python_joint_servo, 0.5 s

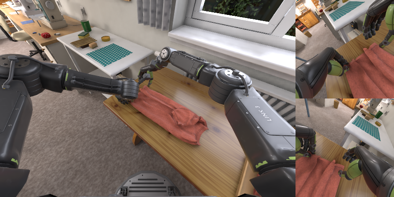R joints 84 9 -92 42 114 -54 -23, 627 16 51, -19 13 -97, 61 79 -1, 42, tips 15 18 125, 21 76 125, 4 76 125, -12 75 122, -27 78 109. L joints 96 24 -115 106 53 -82 139, 517 94 23, 15 -17 -97, -73 -69 1, 0, tips 16 -39 125, 21 -54 127, 5 -50 126, -13 -47 122, -28 -49 109. Torso joints 284. Base. Head 0 49. Camera 102 0 509, 66 0 -75, 0 -100 0
right.servo_j([1.474, 0.150, -1.597, 0.739, 1.989, -0.950, -0.408])
right.gripper.move(0.042)
right.move_thumb(0.015, 0.018, 0.125)
right.move_index(0.021, 0.076, 0.125)
right.move_middle(0.004, 0.076, 0.125)
right.move_ring(-0.012, 0.075, 0.122)
right.move_little(-0.027, 0.078, 0.109)
left.servo_j([1.682, 0.411, -2.004, 1.843, 0.922, -1.435, 2.422])
left.gripper.move(0.000)
left.move_thumb(0.016, -0.039, 0.125)
left.move_index(0.021, -0.054, 0.127)
left.move_middle(0.005, -0.050, 0.126)
left.move_ring(-0.013, -0.047, 0.122)
left.move_little(-0.028, -0.049, 0.109)
torso.move(0.284)
base.move(0.000, 0.000, 0.000)
head.move(-0.002, 0.851)

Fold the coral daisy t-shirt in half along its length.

right.servo_j([1.471, 0.153, -1.640, 0.744, 2.028, -0.920, -0.422])
right.gripper.move(0.043)
right.move_thumb(0.015, 0.017, 0.125)
left.move_thumb(0.017, -0.060, 0.116)
left.move_index(0.020, -0.037, 0.120)
left.move_middle(0.005, -0.044, 0.122)
left.move_little(-0.028, -0.050, 0.109)
